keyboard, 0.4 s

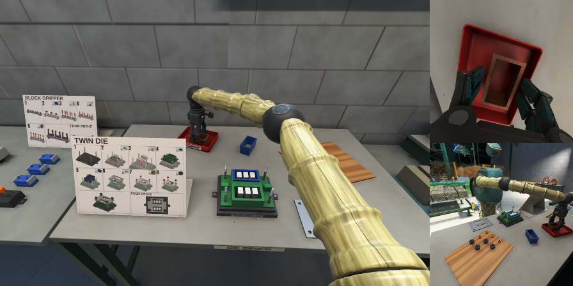R -90 595 837, 0 100 0, -36 0 -93, 74. Base. Camera 660, 0 62 79, 100 0 0

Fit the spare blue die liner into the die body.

> r15
